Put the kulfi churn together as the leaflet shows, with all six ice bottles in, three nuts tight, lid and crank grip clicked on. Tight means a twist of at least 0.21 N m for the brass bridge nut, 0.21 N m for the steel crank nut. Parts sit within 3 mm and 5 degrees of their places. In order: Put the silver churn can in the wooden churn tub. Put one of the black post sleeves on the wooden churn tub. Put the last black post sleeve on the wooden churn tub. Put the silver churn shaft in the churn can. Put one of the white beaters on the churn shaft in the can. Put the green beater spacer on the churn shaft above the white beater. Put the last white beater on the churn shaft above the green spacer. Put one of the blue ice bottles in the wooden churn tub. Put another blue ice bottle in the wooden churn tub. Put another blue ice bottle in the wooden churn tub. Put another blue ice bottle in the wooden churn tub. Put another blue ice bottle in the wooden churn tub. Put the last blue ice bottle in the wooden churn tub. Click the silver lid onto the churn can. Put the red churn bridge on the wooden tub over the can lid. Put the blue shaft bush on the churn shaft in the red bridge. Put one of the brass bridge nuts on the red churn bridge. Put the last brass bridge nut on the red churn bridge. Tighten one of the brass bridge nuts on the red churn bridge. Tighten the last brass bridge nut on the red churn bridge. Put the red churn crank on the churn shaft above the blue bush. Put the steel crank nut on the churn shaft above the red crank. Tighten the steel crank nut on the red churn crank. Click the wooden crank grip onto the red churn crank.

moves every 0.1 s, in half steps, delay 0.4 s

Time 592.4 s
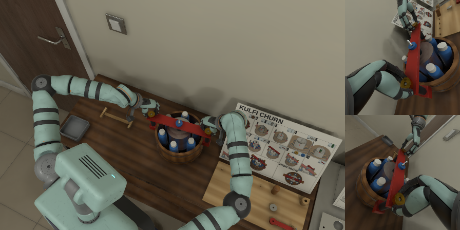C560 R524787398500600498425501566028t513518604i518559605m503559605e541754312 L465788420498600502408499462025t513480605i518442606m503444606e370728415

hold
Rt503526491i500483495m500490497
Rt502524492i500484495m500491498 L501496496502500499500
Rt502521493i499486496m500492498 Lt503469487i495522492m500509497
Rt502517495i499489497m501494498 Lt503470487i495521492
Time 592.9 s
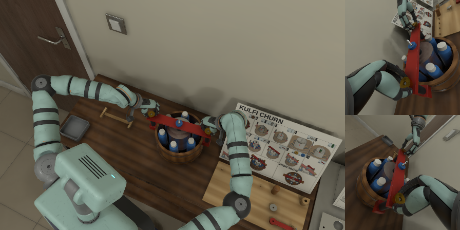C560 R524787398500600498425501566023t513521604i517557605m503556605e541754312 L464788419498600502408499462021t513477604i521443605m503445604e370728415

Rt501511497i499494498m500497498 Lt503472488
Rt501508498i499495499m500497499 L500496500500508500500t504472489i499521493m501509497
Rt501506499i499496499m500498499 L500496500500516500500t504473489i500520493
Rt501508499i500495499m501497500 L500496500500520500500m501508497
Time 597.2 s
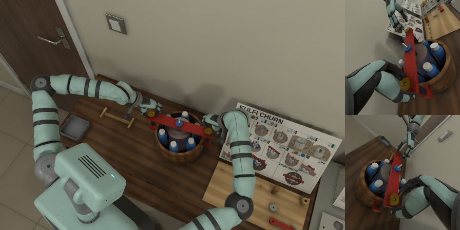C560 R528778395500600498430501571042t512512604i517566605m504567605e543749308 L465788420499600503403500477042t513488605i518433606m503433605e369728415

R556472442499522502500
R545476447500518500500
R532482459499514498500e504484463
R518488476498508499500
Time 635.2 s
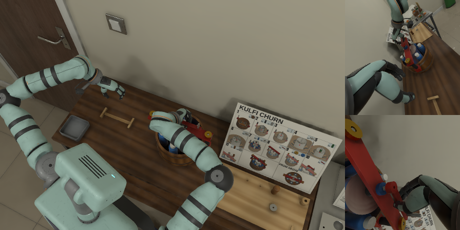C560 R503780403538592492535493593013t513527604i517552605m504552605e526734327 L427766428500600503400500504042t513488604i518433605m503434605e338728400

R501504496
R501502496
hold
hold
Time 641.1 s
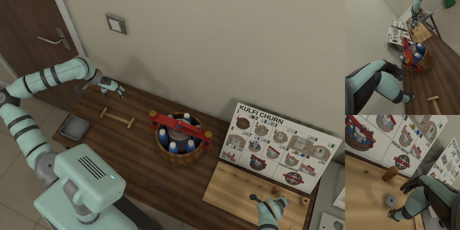C560 R593825328499600501586500550053t513506604i518572606m503573606e549749253 L428766428500600503400500504042t513488604i518433605m503434605e338728400

R498500499t500501500m500499500
R496516501t500505500i500496500m500495500
R497532503
R497532503
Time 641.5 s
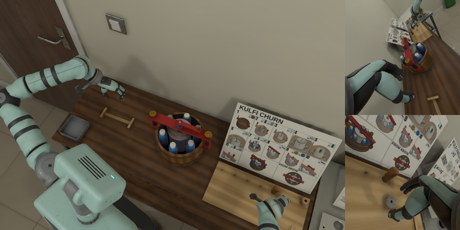C560 R593824329499600501586500551053t513506604i518572606m503573606e549749253 L428766428500600503400500504042t513488604i518433605m503434605e338728400

R496526501t500505500
R498514501t500501500
hold
hold
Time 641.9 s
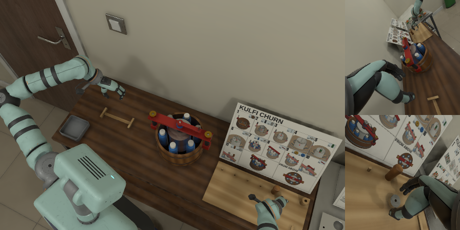C560 R593830329499600501586501551046t513510604i518569606m503568606e550751254 L428766428500600503400500504042t513488604i518433605m503434605e338728400

hold
hold
R497496497t500499500
hold
R498498499
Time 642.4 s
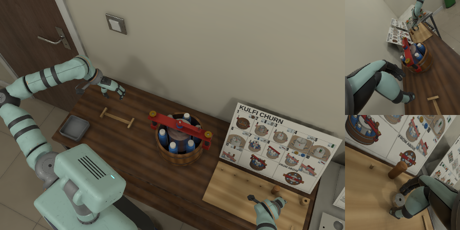C560 R593833330499600501586500551044t513512604i518568606m503568606e550753255 L428766428500600503400500504042t513488604i518433605m503434605e338728400

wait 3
Rt500505500i500495500m500494500
hold
Ri500495500m500494500
Rt500504500i500494500m500494500
Rt500504500i500494500m500494500
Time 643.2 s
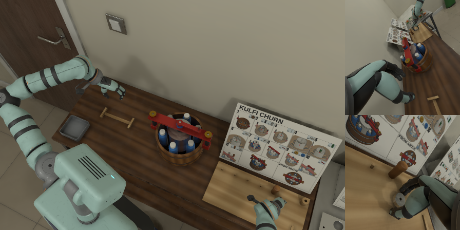C560 R593833330499600501586500551044t513511604i518568606m503568606e550753255 L428766428500600503400500504042t513488604i518433605m503434605e338728400

Ri500493500m500494500
Rt500504500i500493500m500494500
Rt499500500i500493499m500499499
Rt500502500i500497499m500498499
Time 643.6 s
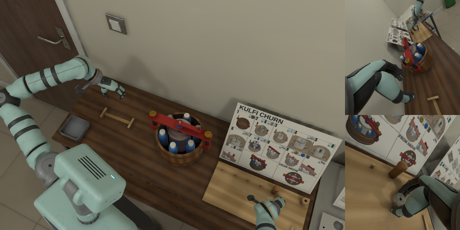C560 R593833330499600501586500551033t513516604i518562606m503561606e550753255 L428766428500600503400500504042t513488604i518433605m503434605e338728400

Rt500508498i500496498m500497498
Rt501513497i500494498m500496499
Rt501511498i500496499
Ri499495499
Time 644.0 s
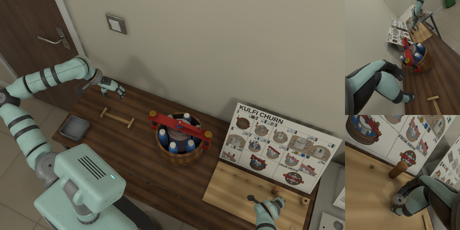C560 R593833330499600501586500551025t513517605i518555606m503556606e550753255 L428766428500600503400500504042t513488604i518433605m503434605e338728400

R498486499i499494499
R498466501500498500500
R491444505500494500500
R478426511500490500500
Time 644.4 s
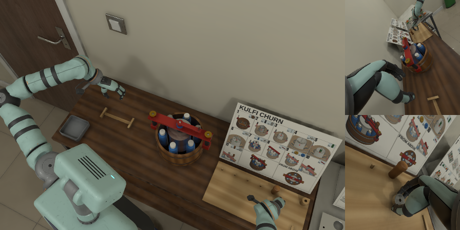C560 R593833330499600501586500551024t513519604i518555605m503555605e550753255 L428766428500600503400500504042t513488604i518433605m503434605e338728400

R463418523500486500500t501510498i500493498m501495498
R449420538500482500500t501512497i500492497
R437430548500480500500t501513497
R428442554498480501500
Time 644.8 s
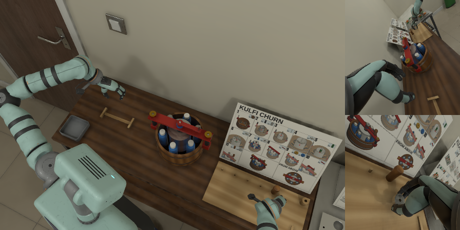C560 R592826330499600501585500552024t513519604i518555606m503555605e550750254 L428766428500600503400500504042t513488604i518433605m503434605e338728400

R425448558499482502500
R425450556501484502500
R424450554500484500500e507490539
R424452554500484500500e506486548
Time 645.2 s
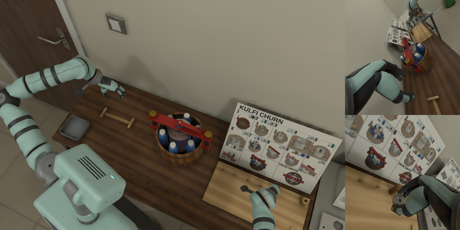C560 R582810338499600501578500563023t513519604i518555605m503555605e549744253 L428766428500600503400500504042t513488604i518433605m503434605e338728400

R427452557501484502500
R427450557501484502500
R425452558500484500500
R424452562500484500500
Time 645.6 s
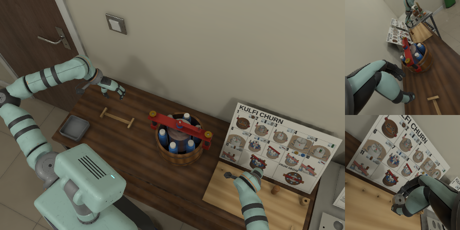C560 R565799351499600500569501572023t513519604i518555605m504555605e550742260 L428766428500600503400500504042t513488604i518433605m503434605e338728400

R423452562501484502500
R421452559502482499500
R423450556502482499500
R427450555501484502500
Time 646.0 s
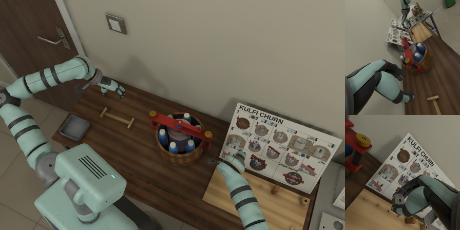C560 R549789364499600500560501580023t513519604i518555605m504555605e551739272 L428766428500600503400500504042t513488604i518433605m503434605e338728400

R427450555501484502500
R425448556502484499500
R427448555502484499500t502513497i499493498
R428452553502484499500
